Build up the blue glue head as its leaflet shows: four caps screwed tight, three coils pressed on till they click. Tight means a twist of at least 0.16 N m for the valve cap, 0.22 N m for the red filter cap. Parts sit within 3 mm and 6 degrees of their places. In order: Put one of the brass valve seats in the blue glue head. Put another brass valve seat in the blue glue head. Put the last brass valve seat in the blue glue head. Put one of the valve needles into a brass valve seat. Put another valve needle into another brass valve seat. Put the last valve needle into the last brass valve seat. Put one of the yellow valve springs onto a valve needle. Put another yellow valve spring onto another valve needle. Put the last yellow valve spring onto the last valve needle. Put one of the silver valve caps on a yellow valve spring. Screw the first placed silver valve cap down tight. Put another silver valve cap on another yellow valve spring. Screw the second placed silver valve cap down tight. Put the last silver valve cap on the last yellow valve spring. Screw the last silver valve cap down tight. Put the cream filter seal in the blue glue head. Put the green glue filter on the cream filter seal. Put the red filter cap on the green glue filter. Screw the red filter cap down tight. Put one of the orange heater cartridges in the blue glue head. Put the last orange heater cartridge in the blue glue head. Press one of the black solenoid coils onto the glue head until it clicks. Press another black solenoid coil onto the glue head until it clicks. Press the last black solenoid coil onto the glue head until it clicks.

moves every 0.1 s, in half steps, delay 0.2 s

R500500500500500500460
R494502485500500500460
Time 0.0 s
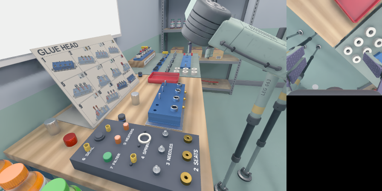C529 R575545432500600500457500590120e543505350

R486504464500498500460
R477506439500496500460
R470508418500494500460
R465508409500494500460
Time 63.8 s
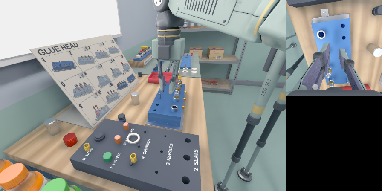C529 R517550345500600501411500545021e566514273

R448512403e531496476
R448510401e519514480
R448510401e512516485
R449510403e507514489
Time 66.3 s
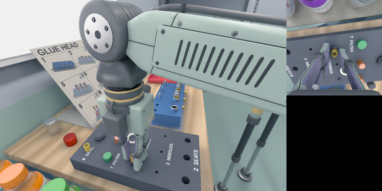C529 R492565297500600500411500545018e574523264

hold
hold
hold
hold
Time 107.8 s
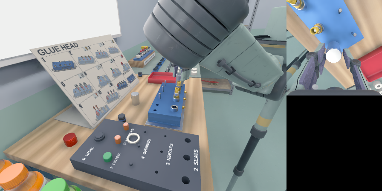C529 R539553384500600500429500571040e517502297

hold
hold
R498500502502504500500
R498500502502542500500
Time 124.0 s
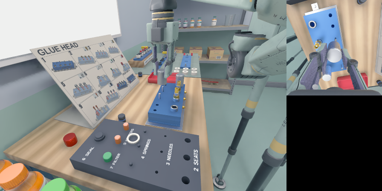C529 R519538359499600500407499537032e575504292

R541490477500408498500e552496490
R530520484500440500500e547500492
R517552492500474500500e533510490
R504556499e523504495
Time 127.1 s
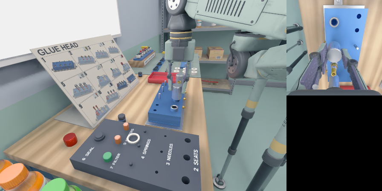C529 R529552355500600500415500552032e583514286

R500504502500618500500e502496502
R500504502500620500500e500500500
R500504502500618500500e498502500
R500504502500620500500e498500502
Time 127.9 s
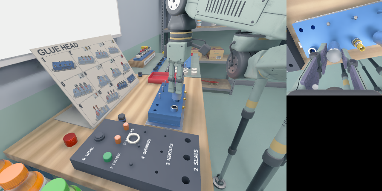C529 R529552355500600500570500571032e583514286

R500502502500618500500e498502500
R500502502500618500500e500502498
R500502502500618500500e500500500
R500502502500620500500e500500500
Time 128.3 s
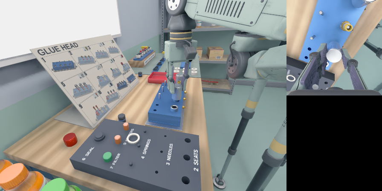C529 R529552355500600500600500491032e583514286

R500502500500616500500e504498500
R500502500500616500500e506494501
R500502502500620500500e504496500
R500502502500620500500e500498500
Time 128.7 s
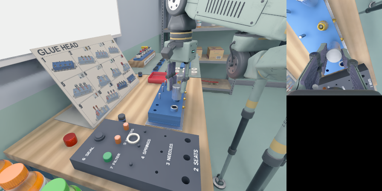C529 R529552354500600500556500417032e584514286

R500502502500618500500e490514497
R500502502500618500500e470540494
R500502502500610500500e459558493
R500502502500568500500
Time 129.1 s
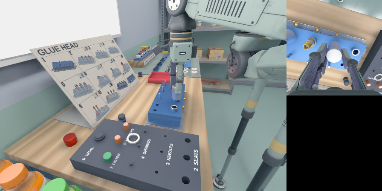C529 R529553354500600500469500405032e581518285

R500502502500526500500
hold
hold
R500500500
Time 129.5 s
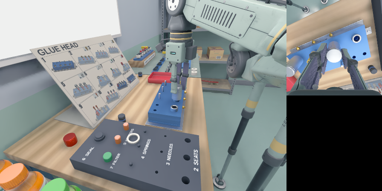C529 R529553354500600500433500426032e577523285

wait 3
R500500500500500500515
R500500500500500500509
hold
hold
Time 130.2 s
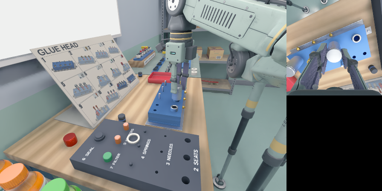C529 R529553354500600500433500426035e577523285

R500500500500496500500
R500500500500460500500e518474502
R502500500500414500500e540446505
R502500500500390500500e549432510
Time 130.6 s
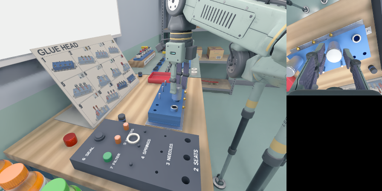C529 R529553355500600500437500422041e579521285

R502500500500384500500e550428516
R500498500500384500500e538444515
R500498500502386500500e517478506
R500500500502382500500e508496501
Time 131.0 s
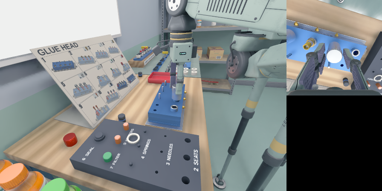C529 R530553354500600499514499401041e588507288

R500502500500384500500e502500500
R500500500498382500500e500498500
R500500500500384500500e498502500
R500500500500386500500e498504498
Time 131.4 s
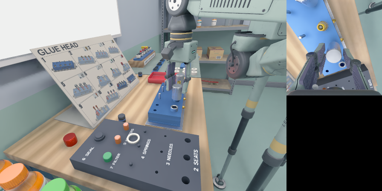C529 R530553355500600500586500449041e589506288

R500500500500384500500e496504500
R500500502500386500500e498502500
R500500502500382500500e498500500
R500500500500386500500e500496502
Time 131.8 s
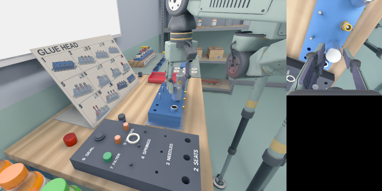C529 R530553355500600500594500534041e589506288

R498500500500384500500e500496502
R498500502500386500500e498500502
R498498502500384500500e496502500
R500498500500382500500e496504500
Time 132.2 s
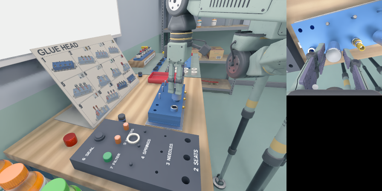C529 R529553355500600500534500594041e589506288

R500500500500384500500e498504498
R500502500500382500500e498502500
R498500498500384500500e500500500
R500500498500386500500e502500500
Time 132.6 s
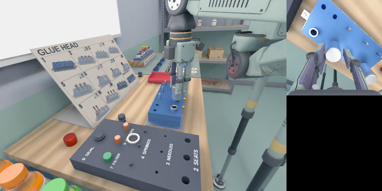C529 R529552355500600500448500585041e588506288

R500500498500386500500e502500500
R500500500500384500500e500500500
R500502500500386500482e500500500
R500502500500422500500e500502498
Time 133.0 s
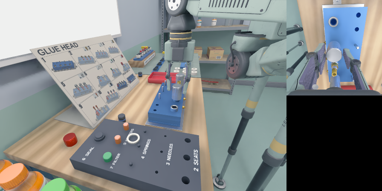C529 R529552355500600500401500514041e589506288

R500500500500472500500
hold
hold
hold
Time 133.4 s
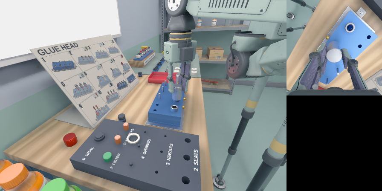C529 R529553355500600500405500469032e589506288

R498500500500504500500
R500500500500540500500
R500500500500588500500
R500500502500610500500e473538489
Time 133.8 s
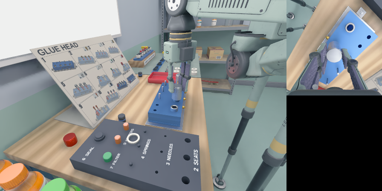C529 R529553355500600500403500474032e587509287

R500500502502618500500e496508498
R500500502502618500500e500502500
R500500502502616500500e496506500
R500500502502620500500e496506500
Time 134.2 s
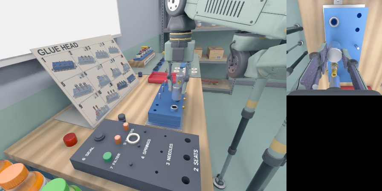C529 R529553355500600500416500554032e584513286

R500500502502618500500e498504500
R500500502502618500500e500504500
R500500502502620500500e502498502
R500500502502618500500e506496501
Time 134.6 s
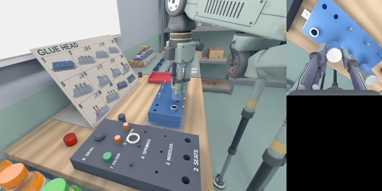C529 R529553355500600499489501599032e583514286

R502500502502614500500e504496502
R502500502500618500500e494508499
R502500502500618498500e492510497
R502500502500618498500e498504498
